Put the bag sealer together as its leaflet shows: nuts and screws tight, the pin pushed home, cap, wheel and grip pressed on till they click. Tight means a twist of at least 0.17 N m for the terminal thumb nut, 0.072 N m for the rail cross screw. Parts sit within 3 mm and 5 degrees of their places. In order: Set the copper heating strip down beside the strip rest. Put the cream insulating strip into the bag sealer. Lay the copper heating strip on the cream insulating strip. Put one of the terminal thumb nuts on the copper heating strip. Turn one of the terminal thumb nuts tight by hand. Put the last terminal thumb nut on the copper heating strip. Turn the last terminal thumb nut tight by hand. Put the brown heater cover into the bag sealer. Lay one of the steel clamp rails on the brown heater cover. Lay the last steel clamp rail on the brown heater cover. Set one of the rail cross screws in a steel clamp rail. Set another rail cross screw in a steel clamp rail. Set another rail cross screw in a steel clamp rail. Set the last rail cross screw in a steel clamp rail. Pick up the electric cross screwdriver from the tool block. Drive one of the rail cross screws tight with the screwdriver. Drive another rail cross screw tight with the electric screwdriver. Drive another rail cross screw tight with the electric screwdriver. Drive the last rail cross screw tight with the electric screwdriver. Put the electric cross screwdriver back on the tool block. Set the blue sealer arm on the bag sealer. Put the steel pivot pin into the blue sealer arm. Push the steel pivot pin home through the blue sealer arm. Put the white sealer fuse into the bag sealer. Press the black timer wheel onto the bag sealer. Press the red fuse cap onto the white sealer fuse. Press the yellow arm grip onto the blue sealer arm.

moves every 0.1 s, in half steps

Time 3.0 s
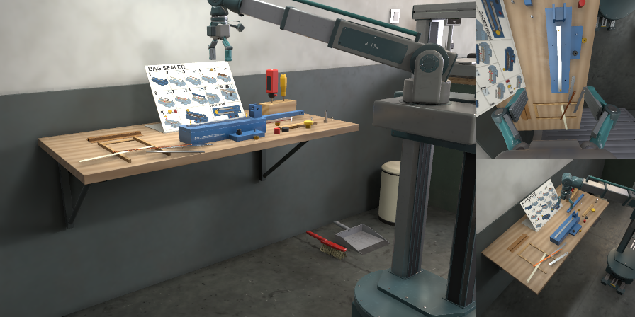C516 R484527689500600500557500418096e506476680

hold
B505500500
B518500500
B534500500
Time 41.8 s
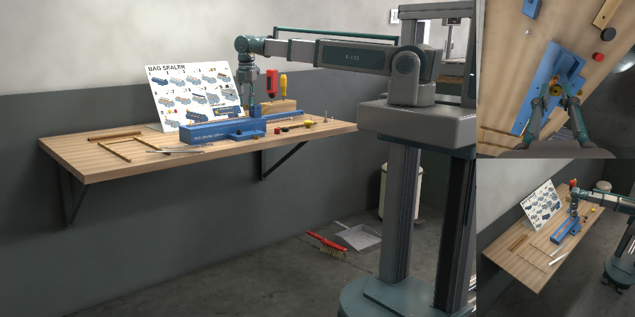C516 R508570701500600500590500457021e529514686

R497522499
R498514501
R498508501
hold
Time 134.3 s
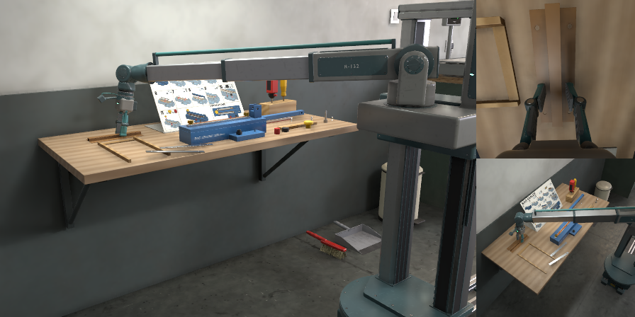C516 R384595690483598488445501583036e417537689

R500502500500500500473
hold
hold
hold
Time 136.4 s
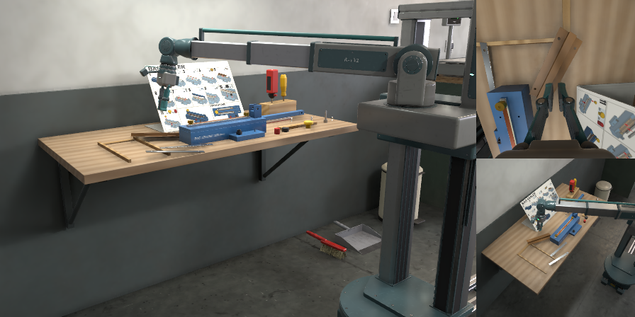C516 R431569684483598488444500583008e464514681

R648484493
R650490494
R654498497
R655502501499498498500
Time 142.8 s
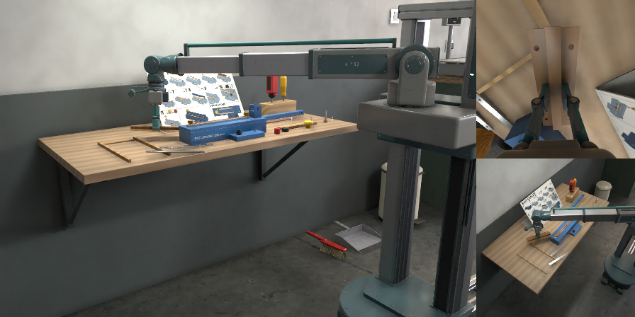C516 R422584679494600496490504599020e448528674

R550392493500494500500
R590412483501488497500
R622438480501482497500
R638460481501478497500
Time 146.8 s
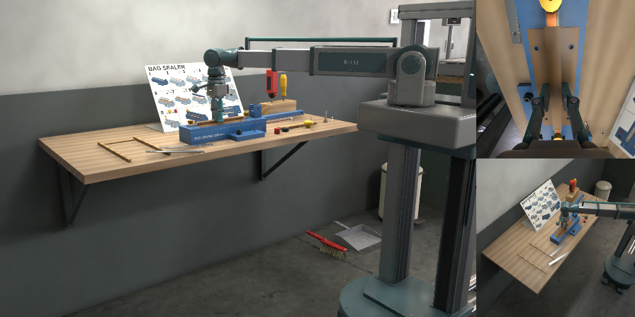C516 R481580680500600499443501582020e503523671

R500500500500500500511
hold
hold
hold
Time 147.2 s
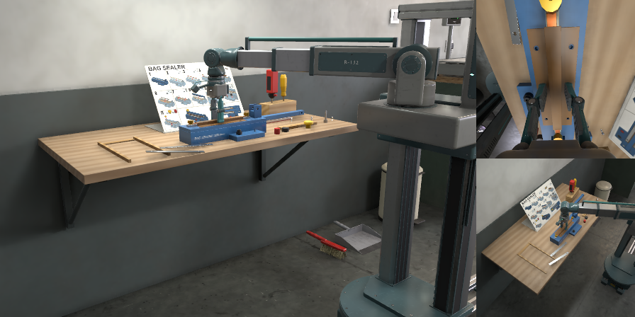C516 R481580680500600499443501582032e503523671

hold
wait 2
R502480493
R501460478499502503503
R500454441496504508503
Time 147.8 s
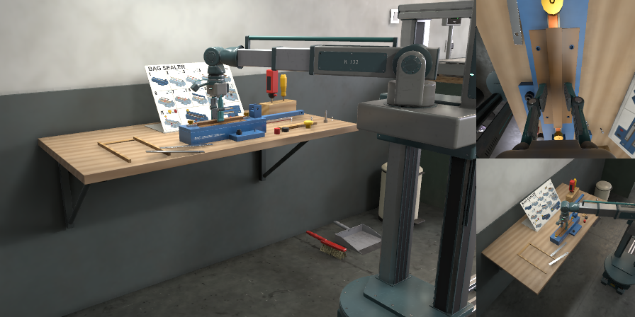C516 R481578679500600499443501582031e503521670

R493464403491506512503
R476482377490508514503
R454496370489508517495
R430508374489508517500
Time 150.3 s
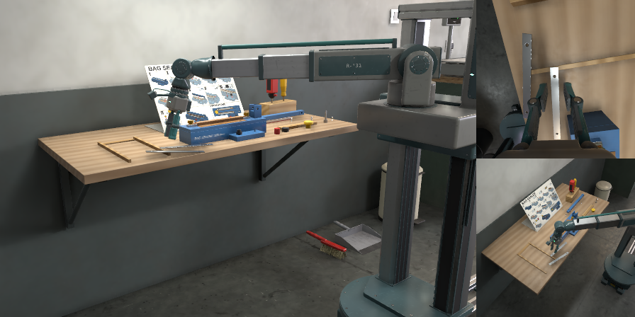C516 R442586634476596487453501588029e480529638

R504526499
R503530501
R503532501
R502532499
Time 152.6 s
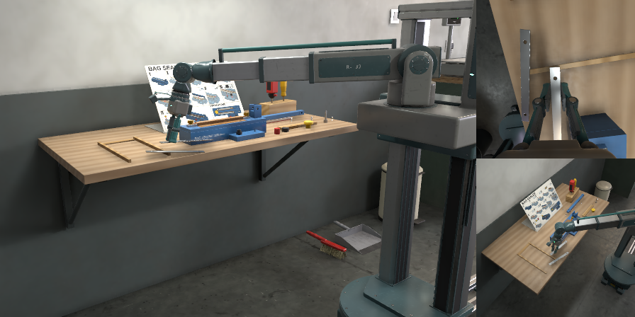C516 R443587634476596487453501588017e481530638

R530392555488496491500
R543408587485492488500
R554432610480490484500
R561454625479490482500
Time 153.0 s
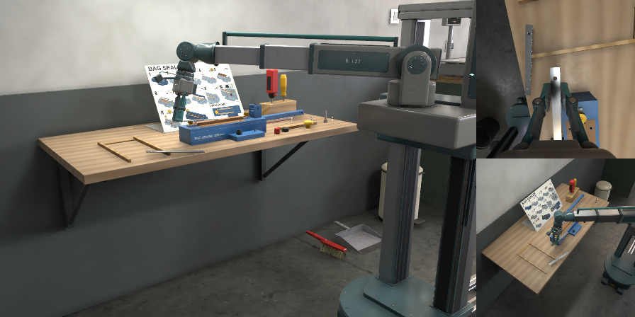C516 R449571646482596479451510586017e483517652

R565474630476490481500
R565490630476490481500
R563506626478490480500
R557520615479490482500
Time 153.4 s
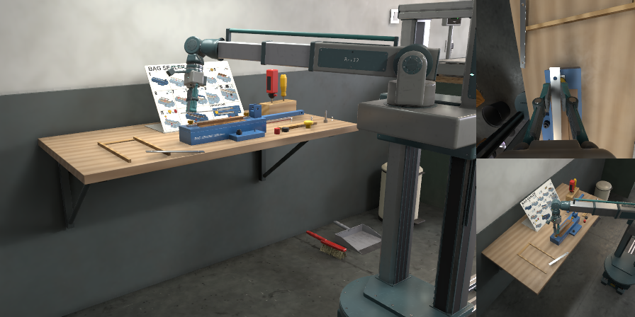C516 R459568666493594466448526581017e486515676

R547528592484492484500
R534532567488494489500
R520530540
R509528520
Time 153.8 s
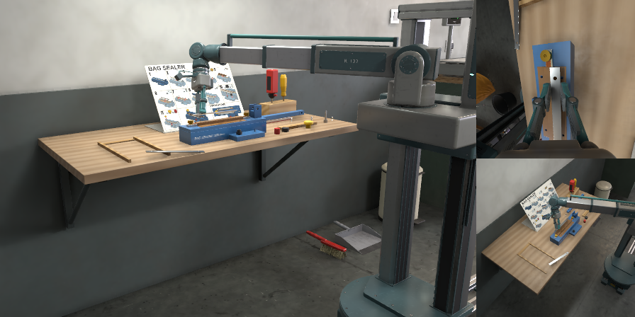C516 R466573679501591458447536577017e487521691

R503522509
R501516504
hold
hold
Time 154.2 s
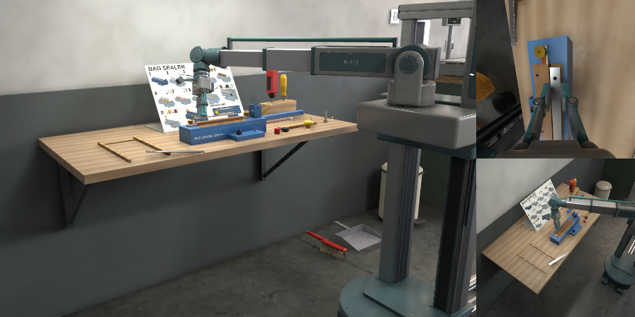C516 R466576680501591458447536577017e487524692

hold
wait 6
R500504500499498498500
R503510501
R503514501
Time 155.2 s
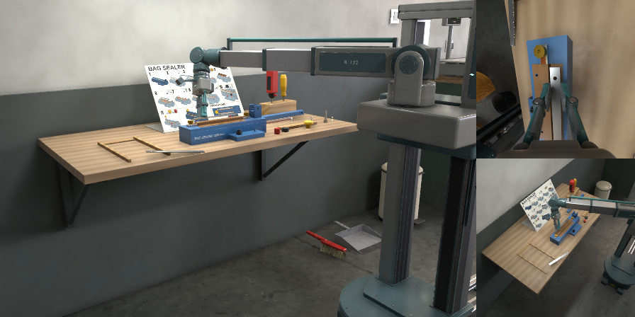C516 R466576680502591458446536576017e487524692

R502516499
R500514500502500499500
R499510498
hold
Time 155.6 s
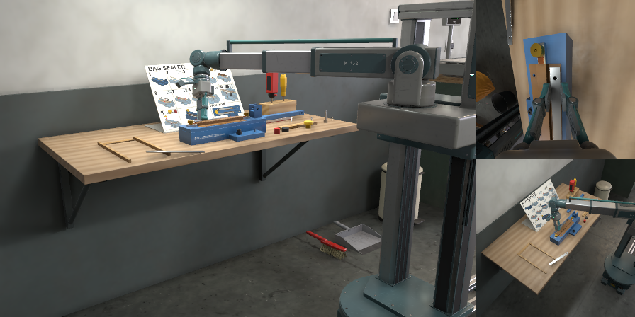C516 R467579680502591458446536576017e487526692

R500502500
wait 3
R500500500500500500514
R500500500500500500507
hold
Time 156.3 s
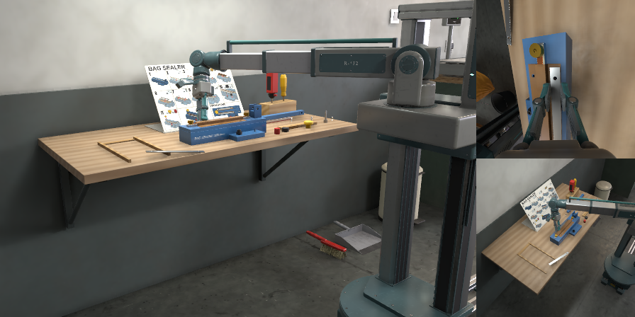C516 R467579680502591458446536576017e487527692

hold
hold
hold
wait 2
R498476494500500500505
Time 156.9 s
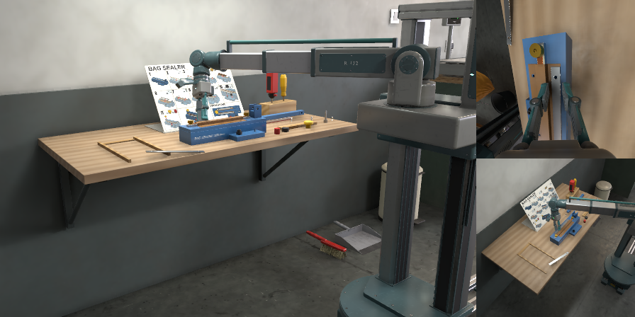C516 R467579680502591458446536576024e487526692

R493454486501502502500
R477438453504506505500
R461442420510510509500
R447460391513514512500
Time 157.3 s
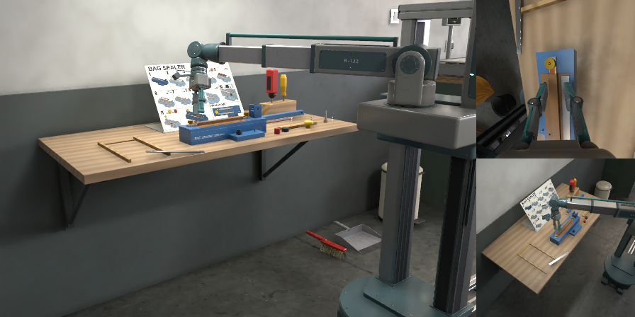C516 R463570672498592461448532579029e486519686

R442480378514516514500
R439498373514516514500
R436508372516516516500
R437516369516516516500
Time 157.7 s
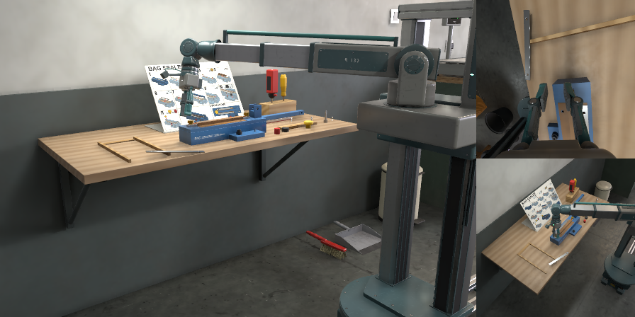C516 R452570652488595470453521586029e483516665

R439522369516516516500
R440528371515516514500
R439532373515516514500
R439538375515516514500
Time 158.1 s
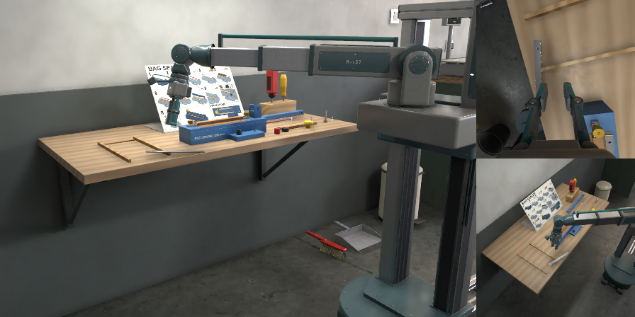C516 R442574631479596480460510591029e479519642

R442544378515516514500
R453544398513514512500
R467542423510510509500
R482534455
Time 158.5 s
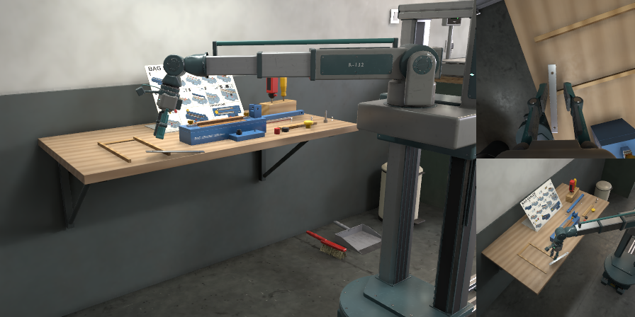C516 R435581616472595489466501594029e476525622

R492524477
R497514492
R499506498
hold
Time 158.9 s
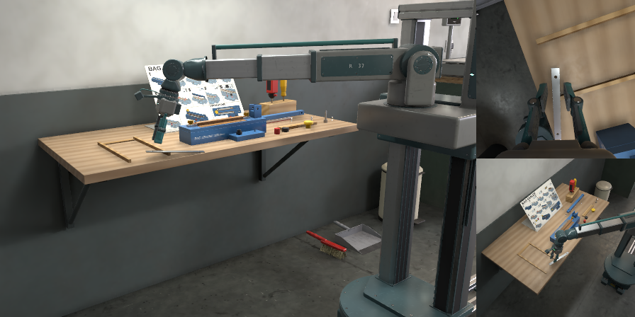C516 R434584614471595489467501594029e475528619

hold
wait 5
R502510499
R502518499
R502526499
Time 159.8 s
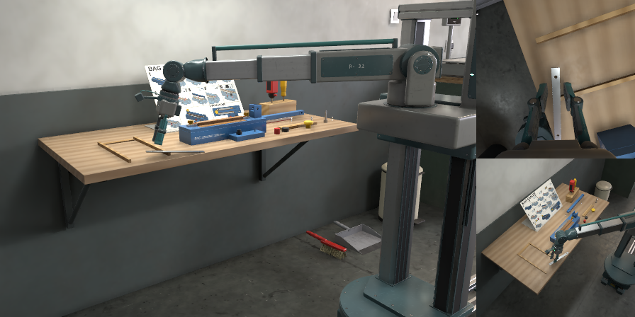C516 R434585614471595489467501594029e475529619

R500530500
R500532500
R500530500
R501524502
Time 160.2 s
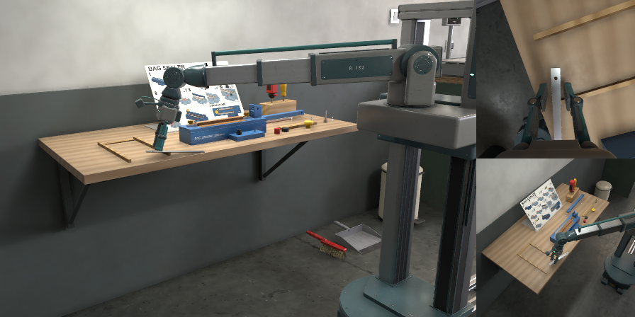C516 R434590614471595489467501594029e475533619

R501516502
hold
hold
hold
R500500500500500500479
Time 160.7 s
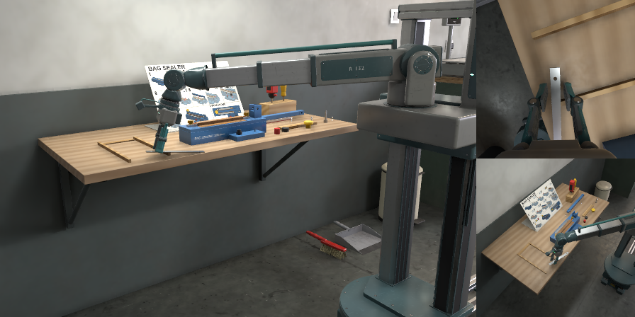C516 R434592614471595489467501594029e476535619

hold
hold
hold
hold
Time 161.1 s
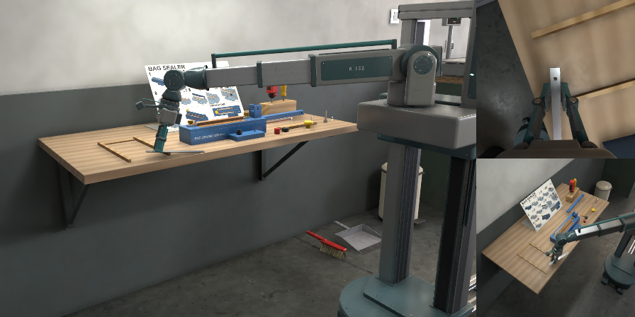C516 R434592614471595489467501594017e476535619

hold
hold
hold
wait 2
R503478501
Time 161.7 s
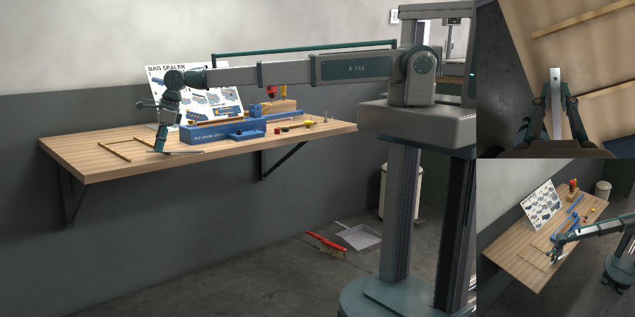C516 R434592614471595489467501594017e476535619

R506454506502500499500
R522428526506496500500
R541416549511494500500
R560422574516490503500
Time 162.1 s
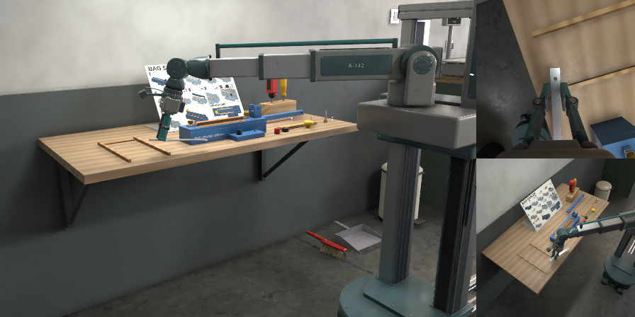C516 R438581619471595492465497594017e478527621

R575438592520488503500
R583456604522486503500
R586468612522484503500
R588476611522484503500
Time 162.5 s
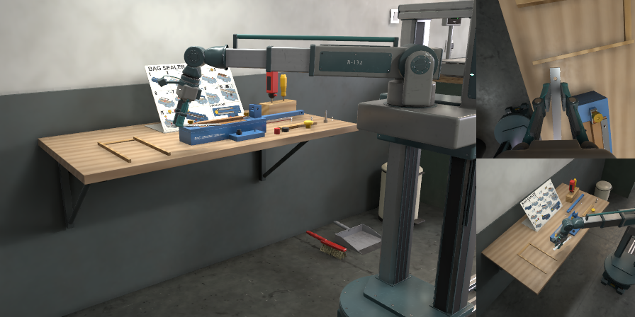C516 R451574635469595500458486589017e491520630

R588482611523484505500
R587486609524486507500
R585492608524486507500
R578500602521486505500
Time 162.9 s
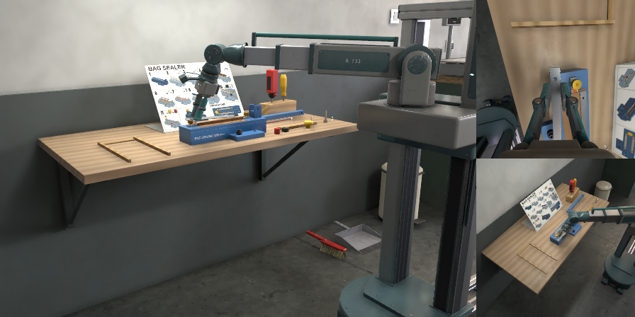C516 R465572653466593509451474583017e507519641

R571506594519488506500
R556512576515490505500
R543514557512492504500
R527516535
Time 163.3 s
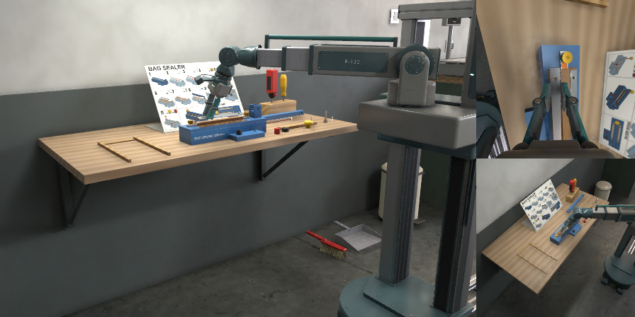C516 R474574665462591514447466578017e519521648

R515518520
R505516509
R501512504502500499500
hold
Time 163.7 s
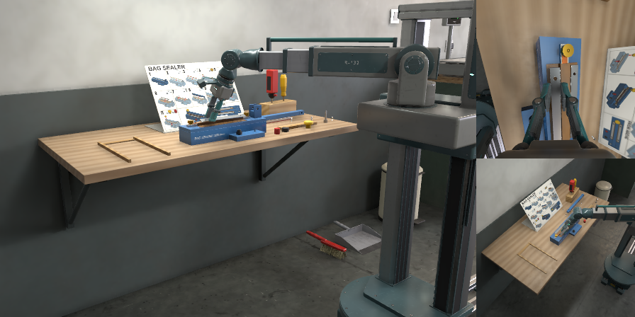C516 R476576667462591515447465577017e521523650

R500504500
hold
hold
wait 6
R500504500
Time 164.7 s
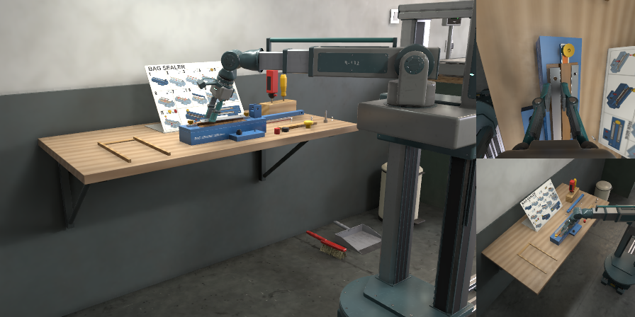C516 R476576667462591516447465577017e520524650

R502508499
R500514500500498500500
R500516500
R500514500
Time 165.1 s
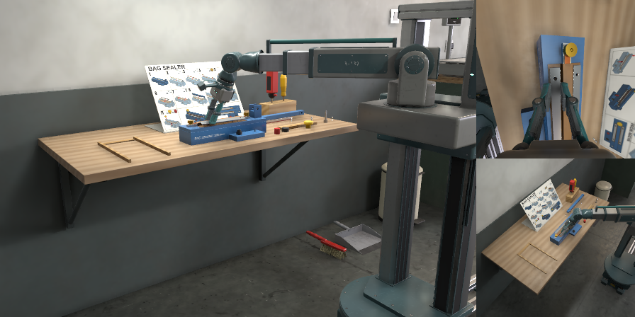C516 R476579667462591515446465577017e521525650

R500510500
hold
hold
hold
R500500500500500500515
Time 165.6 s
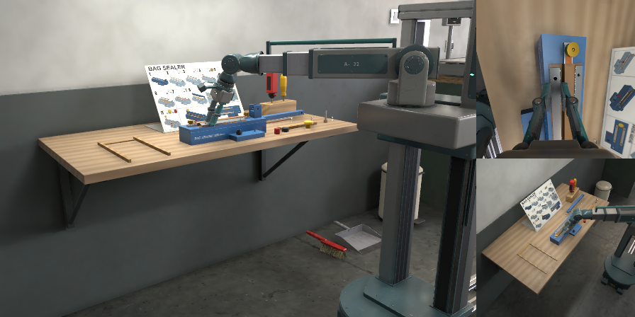C516 R476580667462591515446465576017e521526650

R500500500500500500507
hold
hold
hold
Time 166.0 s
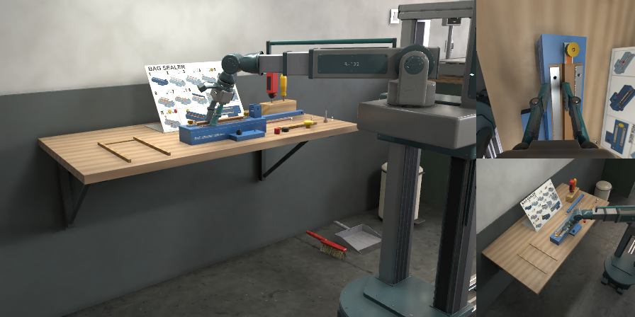C516 R476580667462591515446465576024e521526650

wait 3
R505482509499498498500
R512464523499496496503
R527454554497488491500
R541460585495482485500
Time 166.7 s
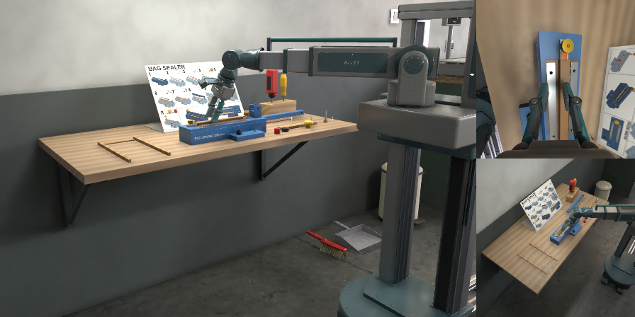C516 R477575670463592514444466575027e521522653

R551472609493476479495
R558484622494474477500
R563494626493472475500
R564500628495472474500
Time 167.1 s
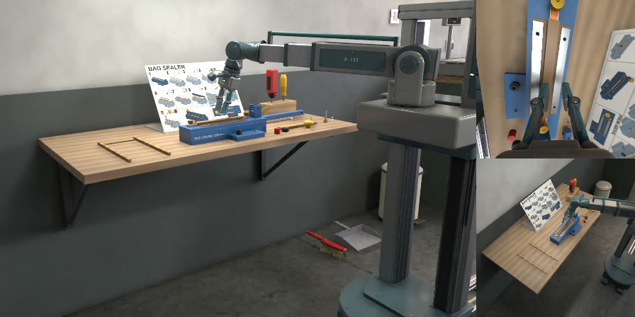C516 R486572688473596506430476568022e523517673

R565506630495472474500
R563512631498472475500
R562522629498472475500
R561532627500472475500
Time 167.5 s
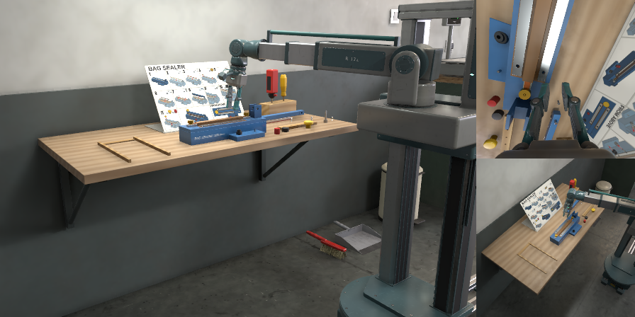C516 R497573709486599500418488556022e524517694

R555548621500474477500
R549562608501478478500
R534568579500484483500
R520564550502490489500
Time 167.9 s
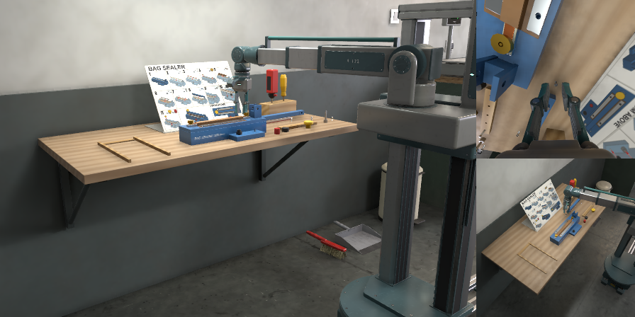C516 R505582726497600499411498545022e524524710

R510550524
R503534508
R501518502
hold
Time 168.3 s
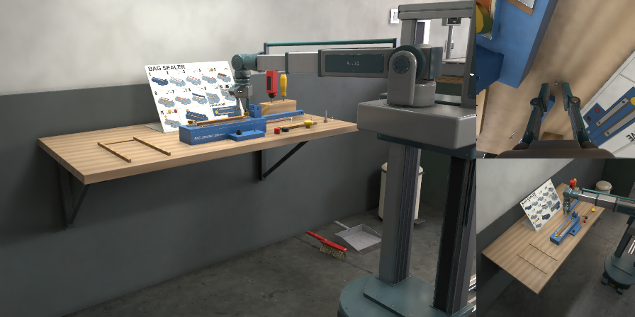C516 R506588729500600500410500543022e524530713

hold
hold
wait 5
R500506500
R500512500
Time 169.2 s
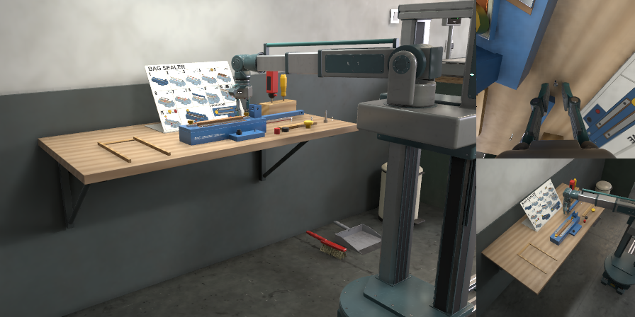C516 R506589729500600500410500543022e524530713

R498520501
R498524501
R498522501
hold
